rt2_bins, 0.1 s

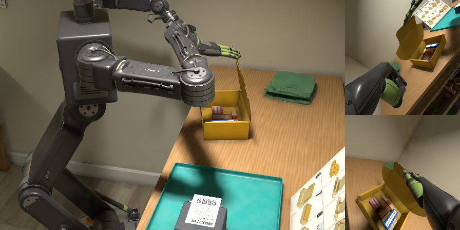R 436 -29 1084, 20 18 -96, 95 22 23, 30, tips 56 104 74, 27 143 98, 4 155 99, -18 146 96, -40 126 81. L 424 297 1022, 19 -18 -96, -70 67 -26, 0, tips 21 -44 81, 18 -48 125, 6 -43 74, -10 -40 67, -22 -38 60. Base. Camera 67 -1422 1732, 14 85 -50, 98 -17 -2

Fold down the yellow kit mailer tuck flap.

0 127 128 126 128 128 128 173 128 128 128 128 129 126 128 129 127 128 128 128 128 128 128 128 128 128 128 128 128 255 128 128 128 128 128 128 128 128 128 128 128 128 128 128 128 128 128 128
